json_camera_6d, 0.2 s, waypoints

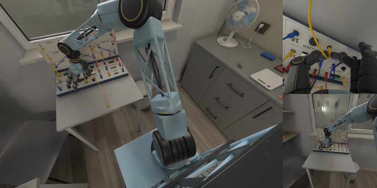R -421 -110 865, -11 55 83, -65 59 -48, 4, tips 0 -16 158, 30 97 176, 0 11 160, -30 108 170. Base. Camera 693, 0 -60 -80
{"arm": {"position": [-0.421, -0.110, 0.865], "rotation": [0.752, 0.590, -0.295, -0.651, 0.590, -0.478], "gripper": 0.004, "thumb": [0.000, -0.016, 0.158], "index": [0.030, 0.097, 0.176], "middle": [0.000, 0.011, 0.160], "ring": [-0.030, 0.108, 0.170]}, "base": [0.000, 0.000, 0.000]}

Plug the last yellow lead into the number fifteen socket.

{"arm": {"position": [-0.421, -0.110, 0.866], "rotation": [0.752, 0.590, -0.295, -0.651, 0.590, -0.478], "gripper": 0.000, "thumb": [0.000, -0.009, 0.154], "index": [0.030, 0.097, 0.176], "middle": [0.000, 0.000, 0.154], "ring": [-0.030, 0.108, 0.170]}, "base": [0.000, 0.000, -0.001]}
